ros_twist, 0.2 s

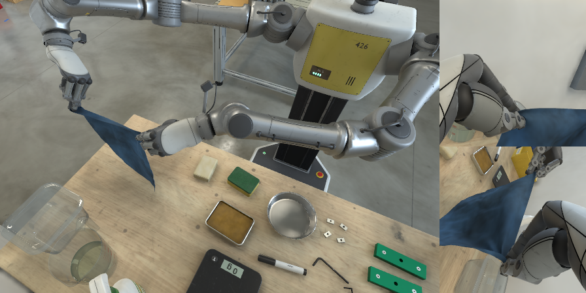R 687 -621 286, 57 -10 -82, 17 99 0, 0, tips 17 43 135, 18 54 135, 7 48 68, -11 47 60. L 690 -385 285, 8 -86 -51, -94 10 -31, 0, tips 17 -44 135, 18 -57 136, 7 -49 67, -11 -47 60. Camera 948 -49 759, -54 -26 -80, -44 90 1

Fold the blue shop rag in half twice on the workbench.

right_twist: {linear: {x: 0.000, y: 0.000, z: 0.000}, angular: {x: 0.00, y: 0.00, z: 0.00}}
right_gripper: {position: 0.000}
right_thumb: {thumb_x: 0.000, thumb_y: 0.000, thumb_z: 0.000}
right_index: {index_x: 0.000, index_y: 0.000, index_z: 0.000}
right_middle: {middle_x: 0.000, middle_y: 0.000, middle_z: 0.000}
right_ring: {ring_x: 0.000, ring_y: 0.000, ring_z: 0.000}
left_twist: {linear: {x: 0.001, y: 0.004, z: -0.001}, angular: {x: 0.00, y: 0.00, z: 0.00}}
left_gripper: {position: 0.000}
left_thumb: {thumb_x: 0.000, thumb_y: 0.000, thumb_z: -0.005}
left_index: {index_x: 0.000, index_y: 0.000, index_z: 0.000}
left_middle: {middle_x: 0.000, middle_y: 0.000, middle_z: 0.000}
left_ring: {ring_x: 0.000, ring_y: 0.000, ring_z: 0.000}
